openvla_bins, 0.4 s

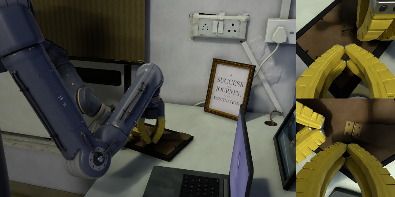R 10 149 1139, 2 92 40, 99 -8 15, 0. L -49 138 1175, 73 55 41, 24 35 -91, 0. Camera 571, 1 -94 -35

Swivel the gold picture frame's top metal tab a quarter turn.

125 106 181 116 108 118 0 128 128 128 128 128 128 0
